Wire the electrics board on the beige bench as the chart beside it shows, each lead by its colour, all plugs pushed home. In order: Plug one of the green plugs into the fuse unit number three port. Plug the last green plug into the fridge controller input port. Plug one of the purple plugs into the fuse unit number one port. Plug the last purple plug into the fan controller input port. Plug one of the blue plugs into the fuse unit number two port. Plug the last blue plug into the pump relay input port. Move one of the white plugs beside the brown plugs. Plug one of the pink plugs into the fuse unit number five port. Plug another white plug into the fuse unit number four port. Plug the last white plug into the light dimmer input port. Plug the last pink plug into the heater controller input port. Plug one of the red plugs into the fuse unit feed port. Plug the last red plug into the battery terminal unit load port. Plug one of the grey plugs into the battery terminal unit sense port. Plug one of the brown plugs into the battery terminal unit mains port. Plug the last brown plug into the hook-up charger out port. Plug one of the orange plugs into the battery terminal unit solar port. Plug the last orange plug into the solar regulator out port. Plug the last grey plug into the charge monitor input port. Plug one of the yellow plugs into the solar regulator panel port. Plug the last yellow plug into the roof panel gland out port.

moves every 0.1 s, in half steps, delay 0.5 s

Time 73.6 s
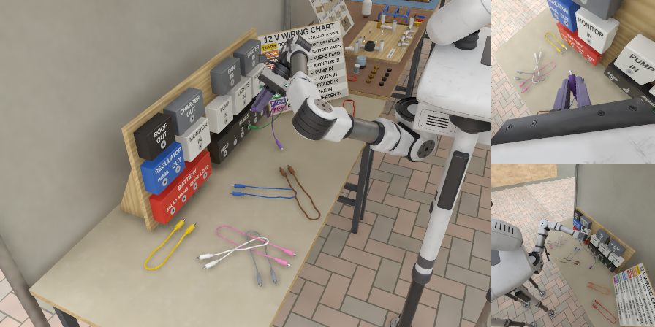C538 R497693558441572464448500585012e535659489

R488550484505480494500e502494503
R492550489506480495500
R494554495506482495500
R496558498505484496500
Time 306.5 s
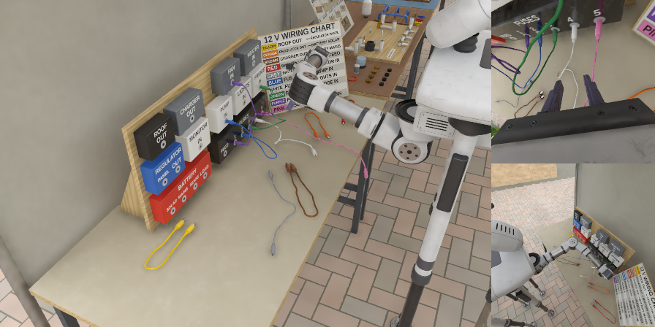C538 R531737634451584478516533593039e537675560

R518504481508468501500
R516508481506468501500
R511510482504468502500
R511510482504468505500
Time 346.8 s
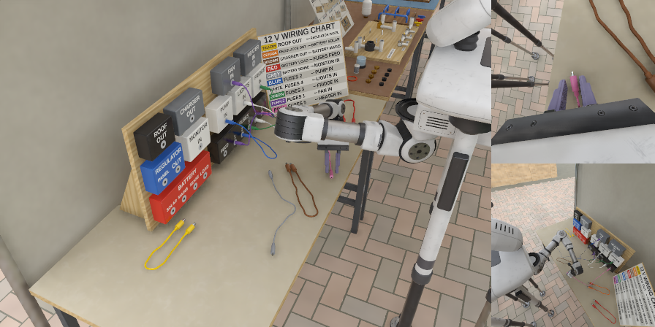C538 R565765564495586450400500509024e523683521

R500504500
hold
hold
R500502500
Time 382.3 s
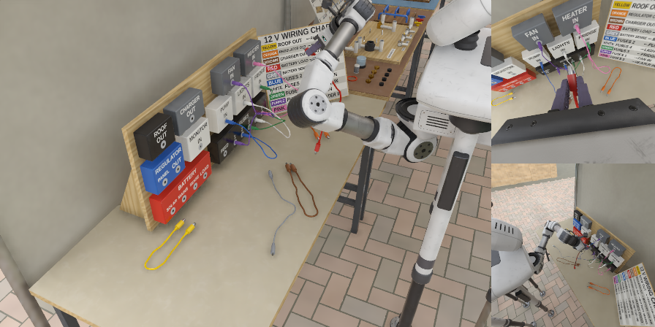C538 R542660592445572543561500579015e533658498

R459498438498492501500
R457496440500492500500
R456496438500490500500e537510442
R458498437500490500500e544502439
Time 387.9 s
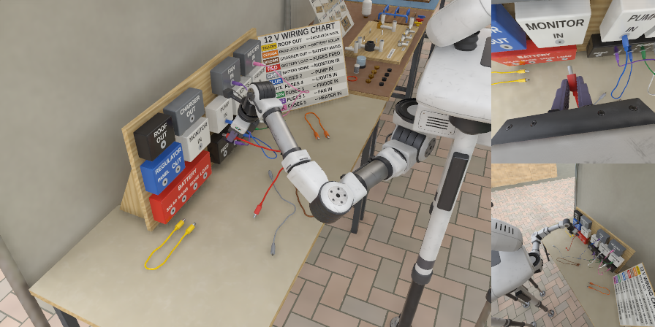C538 R477709544458584533538483591015e544703457

R510552533507504492500
R511552534507506492500
R511552534507506492500
R509550536508504494500
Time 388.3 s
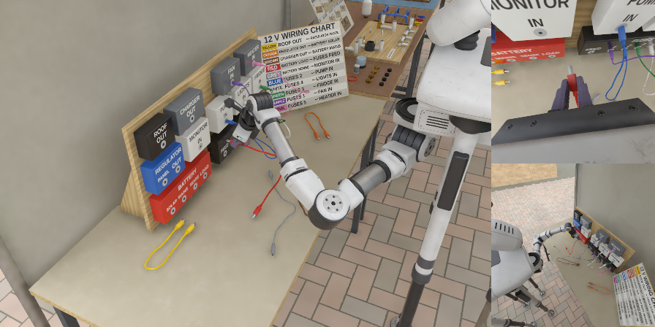C538 R479720551464584539540476588015e543712460

R509548536506502495500
R509548536506500495500
R509548536508500497500
R509548536508500497500e506542518
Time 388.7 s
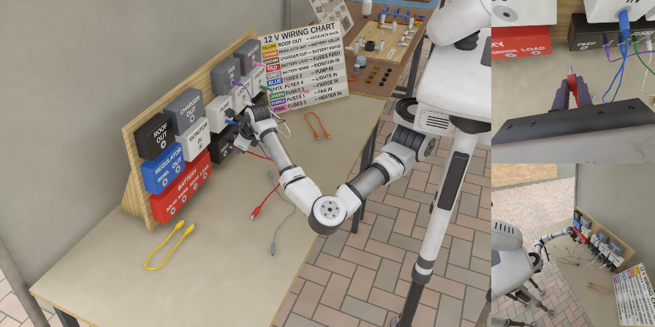C538 R481732558470584545542469586015e543719462

R507544540508500497500
R500542540
R492532533502500499500
R491522524502500499500
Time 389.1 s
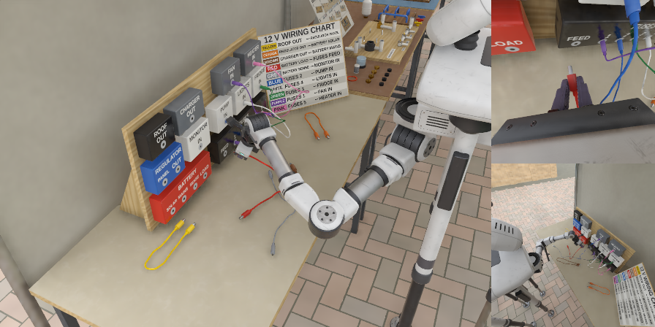C538 R483742565475583550542463583015e543727465

R494510512
hold
R500500500
hold
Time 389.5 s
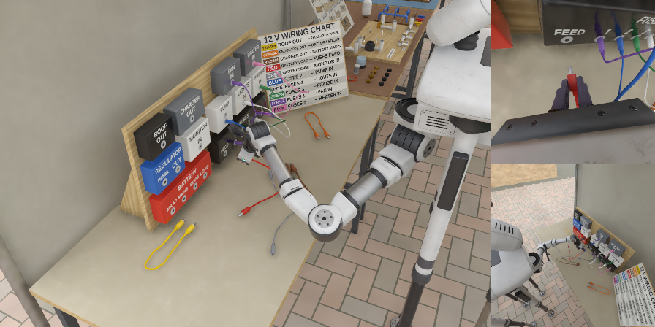C538 R484753575476581554541458581015e543734471

hold
hold
R496500501
R491500504
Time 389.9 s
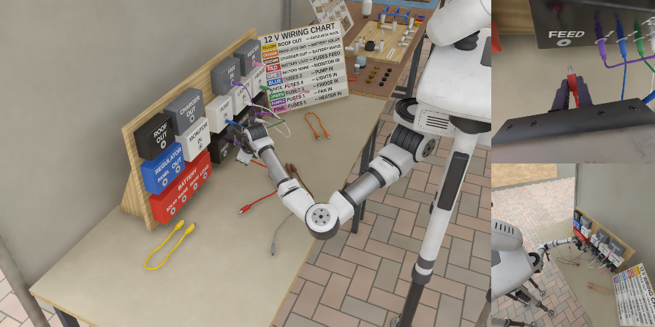C538 R483755577477581554541458581015e543735472

R489500506
R488500504
R490498503
R491498504
R489500506
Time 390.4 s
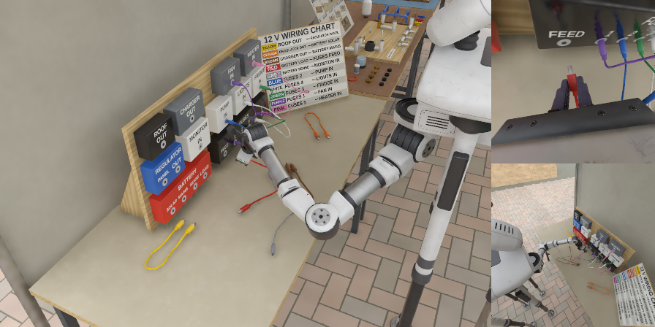C538 R483755577477581554541458581015e543735472

R488500504
R488500504
R488500504
R490500503
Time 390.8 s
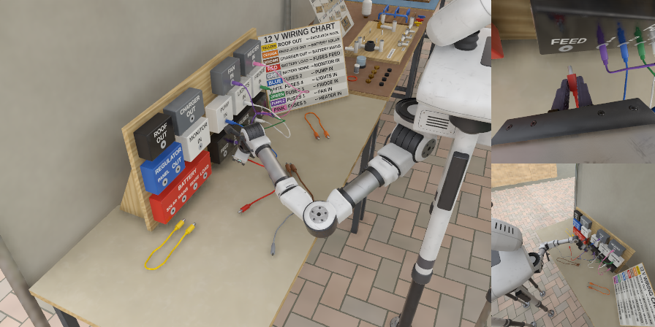C538 R481755578477581554541458581015e541734474

R491500504
R491500504
hold
hold
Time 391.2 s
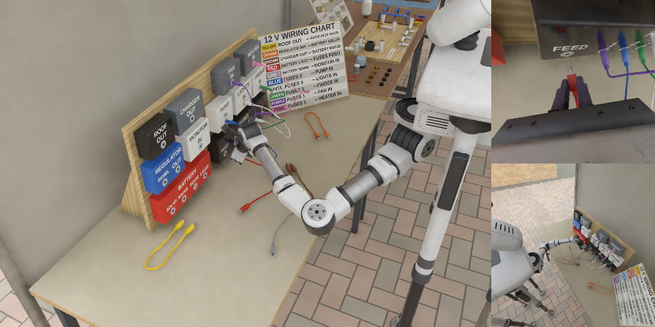C538 R478755579477581554541458581015e540733475

R500498500
hold
hold
R498500501
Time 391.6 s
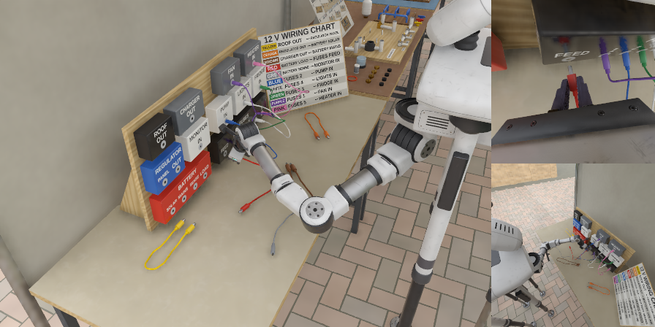C538 R476755580477581554541458581015e539733477

R497500502
R497500502499502498500
R496500501
R496498501
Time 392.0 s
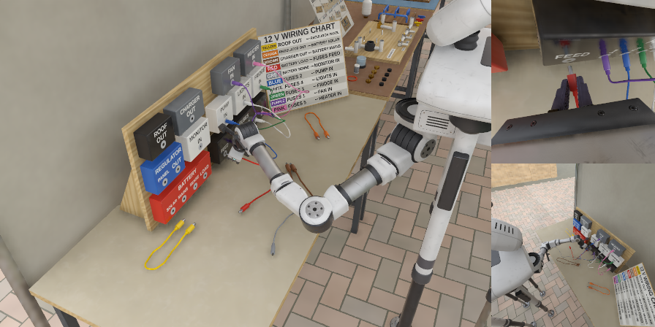C538 R476755580477581554541458581015e539732477

R497498502
R497498502499500498500
R497500502
R497500502
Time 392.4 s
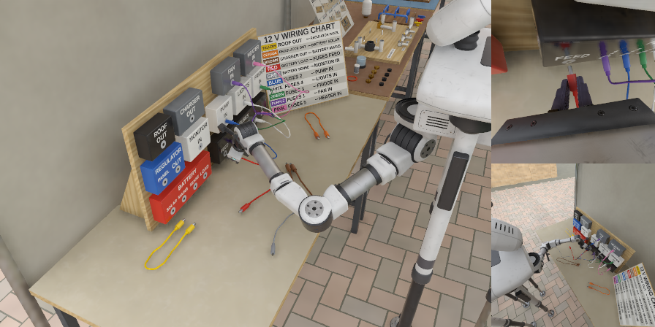C538 R475755581478581554541458581015e538732477

hold
hold
R498500501
hold
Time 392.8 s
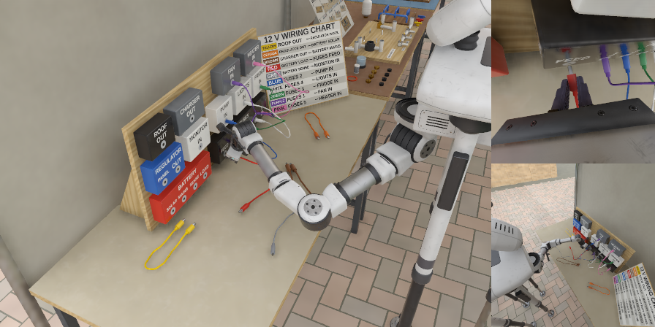C538 R474755581478582553541458581015e537731478

R498500501
R498498501
R497498502
hold
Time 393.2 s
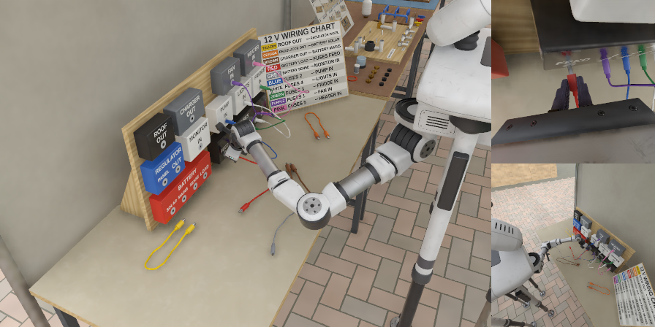C538 R474755581478582553541458581015e537731479

hold
R498500501
hold
R496500501
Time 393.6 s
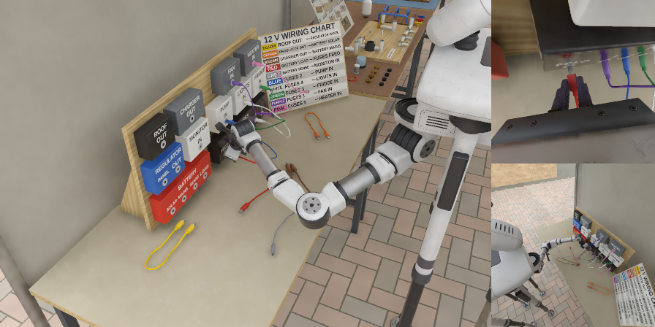C538 R474755582478582553541458581015e537731479

hold
R497498502
hold
R496498501
R500500500
hold
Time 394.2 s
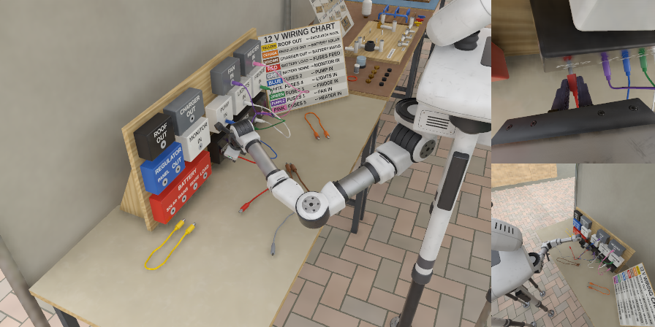C538 R473755582479582553541458581015e536730480

hold
R502498499
hold
hold
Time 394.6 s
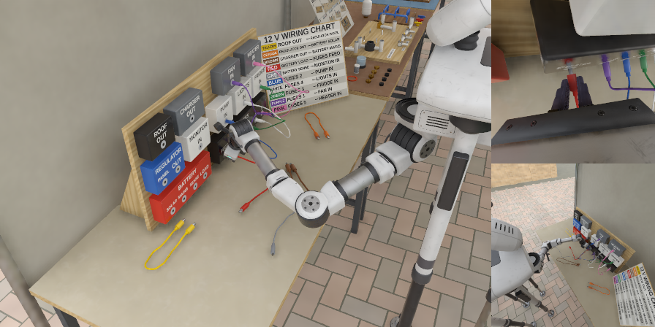C538 R473755582479582553541458581015e536730480

hold
R497498500
R494498502
R491498504
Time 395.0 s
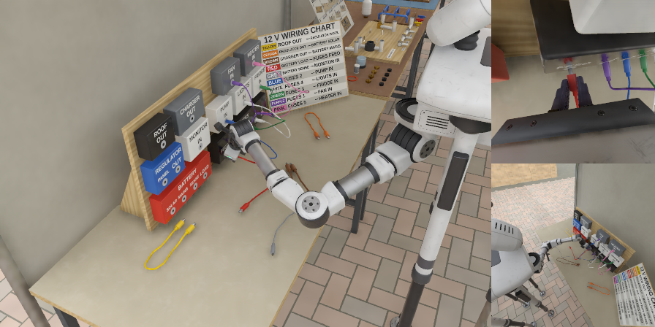C538 R473755582478582553541458581015e536730480

R489498506
R491498504
R494498502
R492498503
hold
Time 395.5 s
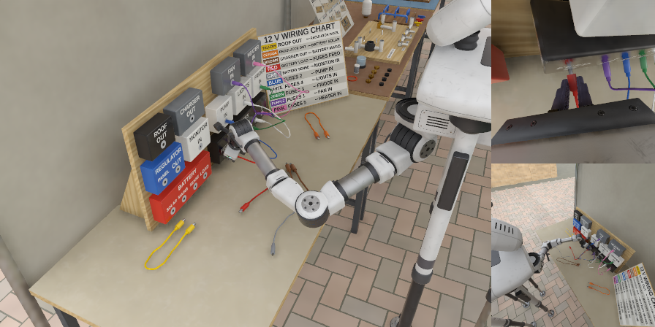C538 R472755582479582553541458581015e536730480

R492498503
R491498504
hold
R491498504
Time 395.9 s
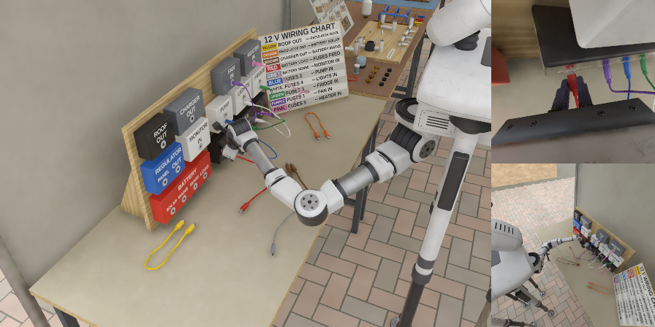C538 R471755583479582553541458581015e535729481

hold
R491498504
R491498504
R491498504
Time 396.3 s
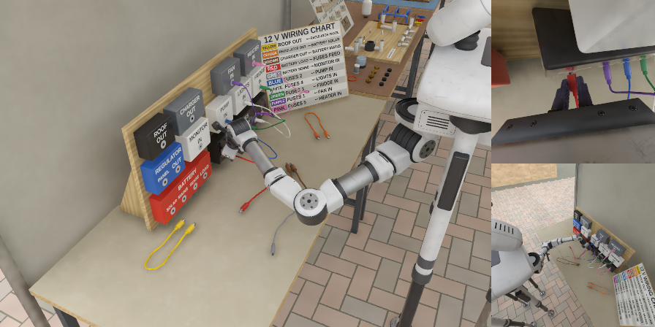C538 R471755583480583553541458581015e535729482

R491498504
hold
R491498504
R489498506
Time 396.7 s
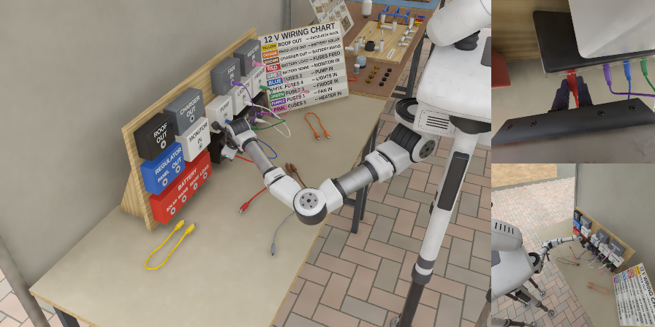C538 R470755583479582553541458581015e535729482

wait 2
R491498504
R496498501
R500498500
R503498498
R505498496
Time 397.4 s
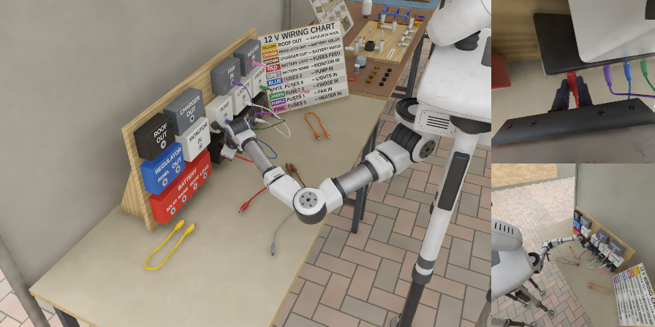C538 R470755583480583553541458581015e534729482

R506498495
hold
R503498498
hold
hold
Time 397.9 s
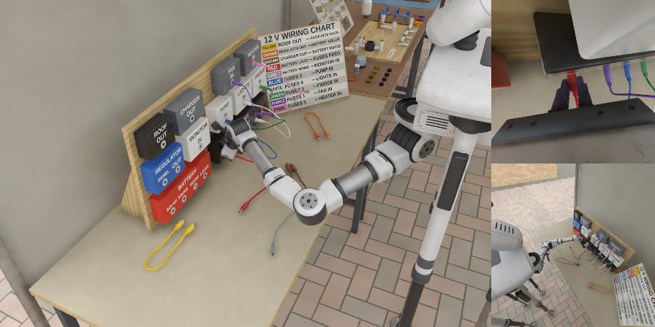C538 R470755583479582553541458581015e535729482

hold
hold
hold
hold
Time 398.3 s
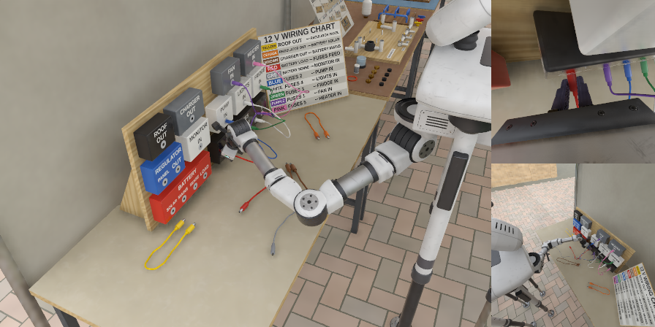C538 R470755583478582554541458581015e535729481

R502498499
hold
hold
R502498499500500500515
R502498499500500500513
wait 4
R505494494
R512482483
R520466467
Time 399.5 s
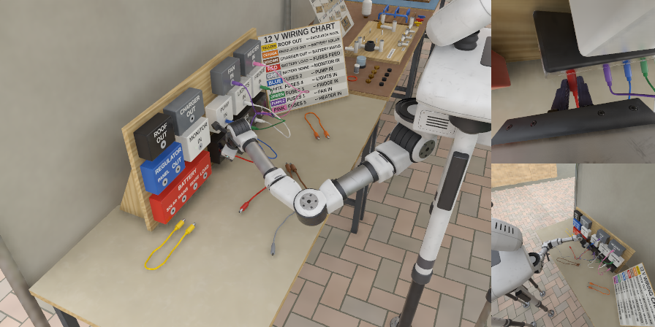C538 R470755583478582553541458581023e535729481

R530456453496496501500
R534452439492494503504
R534456432489492506500
R533462430486488505500
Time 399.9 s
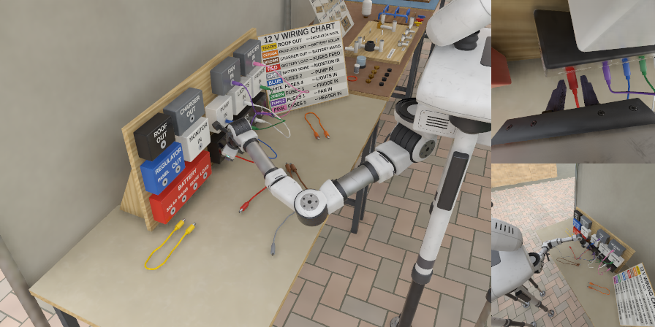C538 R471754582478582553541458581028e535729481

R528470431486484505500
R520480440488478504497e521484464
R510494453488474504500
R502504463488470504500
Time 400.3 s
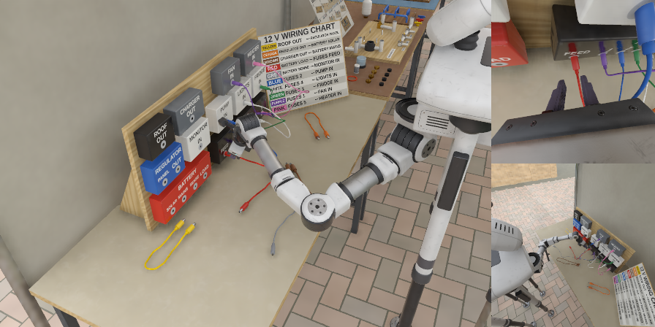C538 R478744571475583550539462584028e539726472

R501508464490468503500
R501508464488468501500
R501508464488470501500
R502508466488470501500e497490502
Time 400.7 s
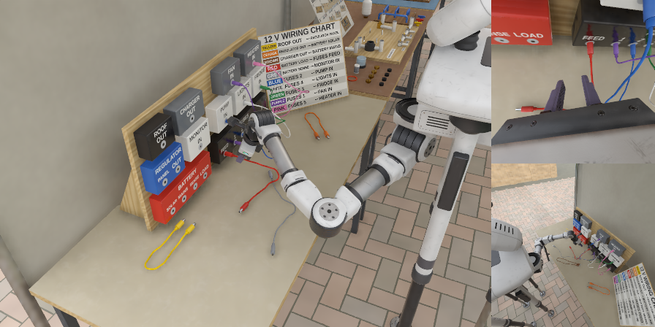C538 R483739557465586538528471592032e544721462

R502508466488468501500
R502506466487468500500
R501506464487470500500
R501508464489470498500
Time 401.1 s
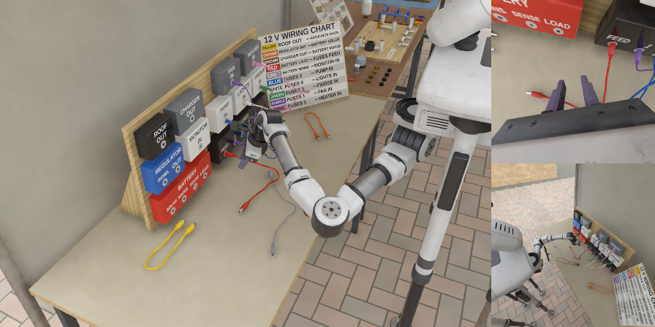C538 R483740549457588521506480598030e545718460

R502510463489468498500e491466502
R502508463489468498500e490446500
R504508465489470496500e492444499
R503514468492470496500e492450503
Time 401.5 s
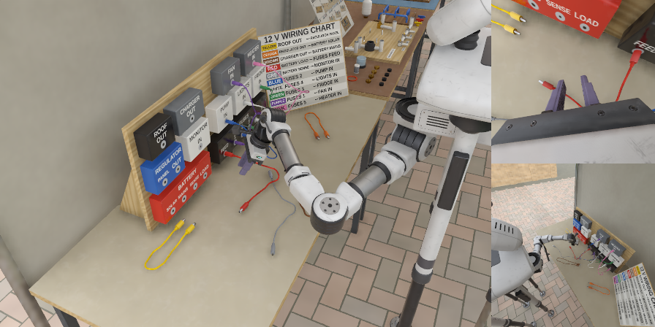C538 R483742542453588502483489598030e544715460

R503524470494468499500e494460505
R504530475496466501500e494466505
R505532476498466501500e494472505
R505532476498468501500e495472506
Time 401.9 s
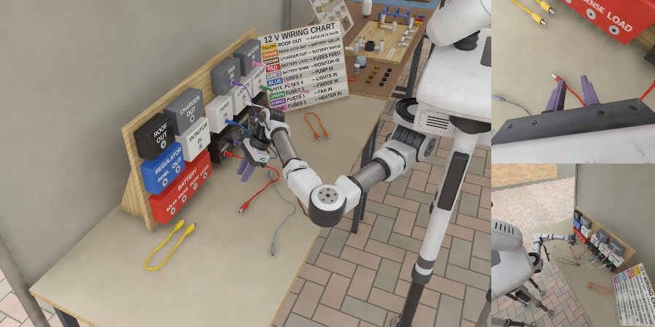C538 R484744534456588484461497592030e542708460

R506532475498468501500e493474510
R504528479498470501500e493476510
R505522486498478501500e493482510
R504514492498486501500
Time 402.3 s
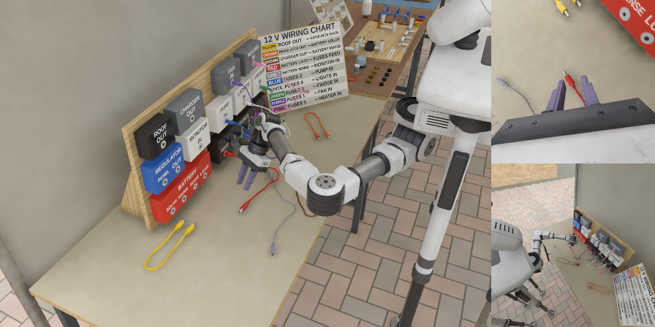C538 R484749528462588471440500580030e541699461

hold
hold
hold
R500502500
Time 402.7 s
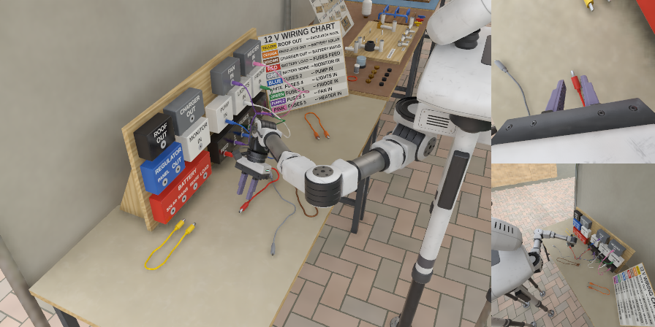C538 R485756523469587462423500564030e539693463

R498506501500498500500
R498510501500496500500
R500510503500496500500
R500510503500496500500
R500510503500496500500
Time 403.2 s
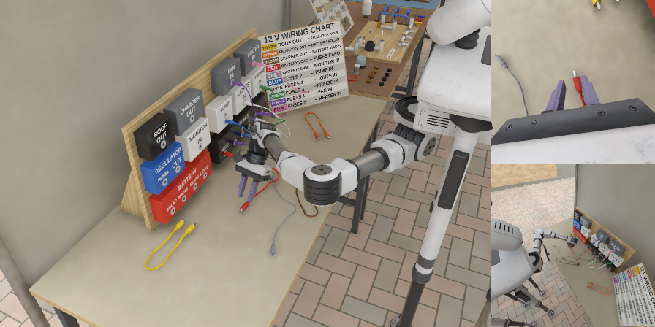C538 R486757522470587460421500561030e539693464

R498510501500496500500
R500510503500496500500
R500510503500496500500
R501510502500496500500
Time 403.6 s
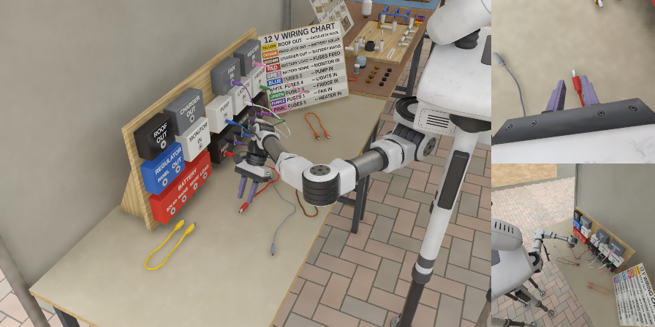C538 R485759523471587459419500559030e538694465

R500510500500496500500
R498510501501496502500
R498510501501496502500
R498510501
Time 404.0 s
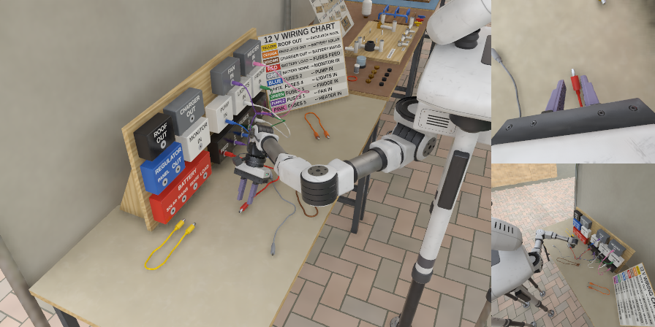C538 R485761523472587458417500556030e537695466

R501510502
R501510502
R501510502
R500510500
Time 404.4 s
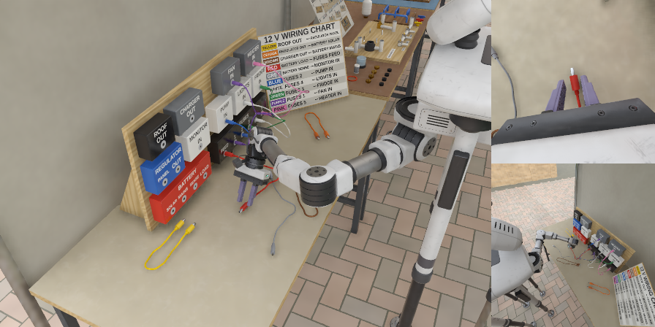C538 R485763524473587458415500553030e537697467

R500508500
R500506500
R500504500
hold
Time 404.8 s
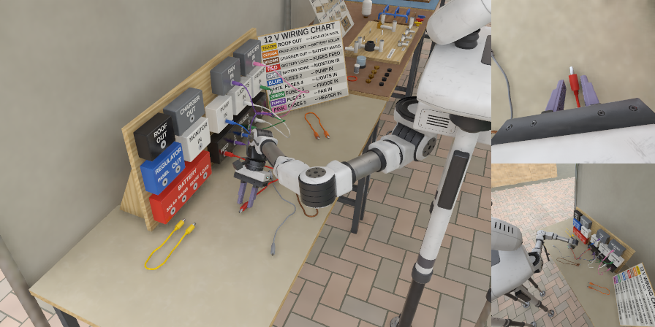C538 R485765524473587458415500553030e536698467

R497502500
hold
R500502500
R503502500
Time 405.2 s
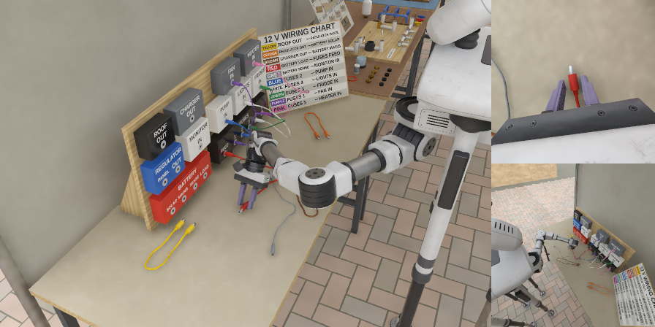C538 R485767524473587458415500553030e536698467

R501504502
R500504500
hold
R500500500
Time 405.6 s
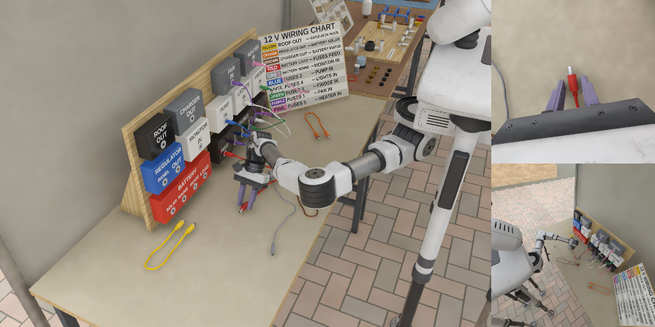C538 R485767524473587458415500553030e536699467

hold
hold
hold
hold
hold
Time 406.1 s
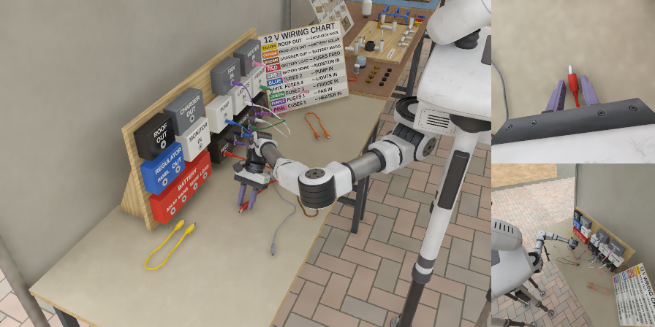C538 R485768524473587458415500553030e536699467

R500500500500500500470
hold
hold
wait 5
R496488501499506498500
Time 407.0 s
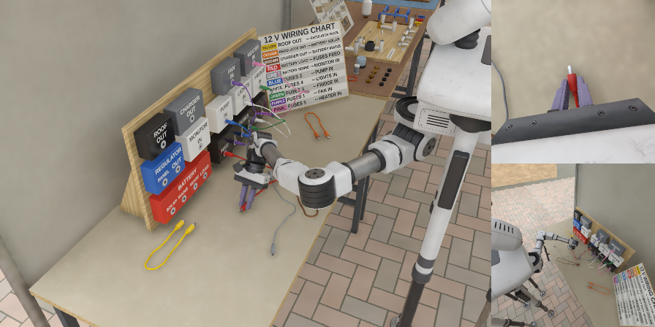C538 R485768524473587458415500553016e536699467

R493476500499514498500
R488464501502522499500
R485458504502530499500
R483466508499532498500
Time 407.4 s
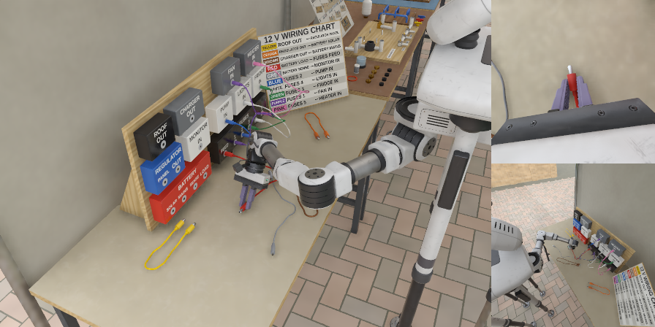C538 R485768524473587458415500553016e536699467

R484480512499532498500
R485490514499532498500
R487490512497534500500
R487490512496534498500
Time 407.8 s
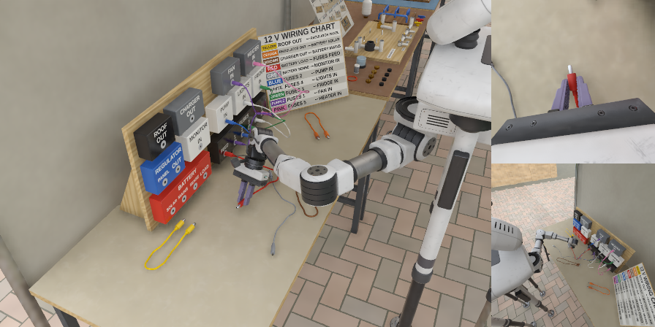C538 R483762524469587462423500563016e537695466

R487490512498532497500e507494492
R488490514499532498500
R486488515497534500500
R485486514497534500500
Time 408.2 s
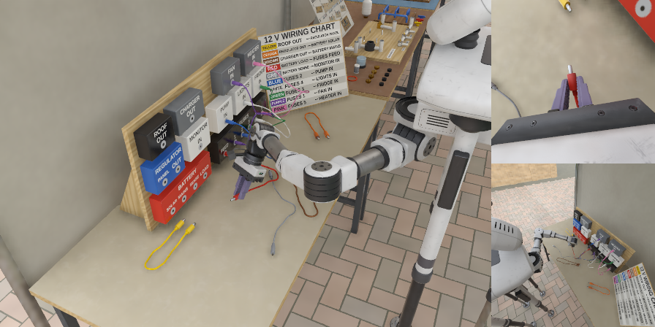C538 R480758527461587469440502580016e539691464

R485488514497532500500
R486492515497532500500
R488496517497532500500
R488500517497532500500
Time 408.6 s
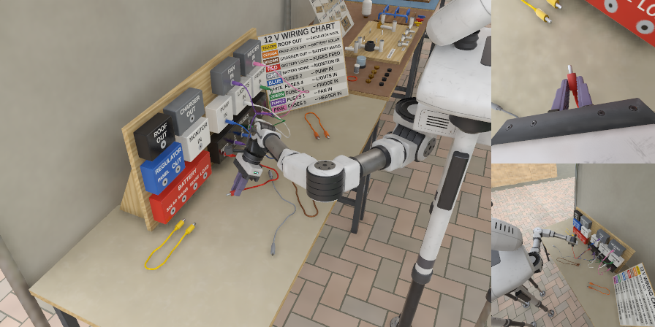C538 R477755530455587479465505594016e540688462

R489502518496534501500
R489504518496534501500
R489504518496532501500
R489504518496532501500e500508497
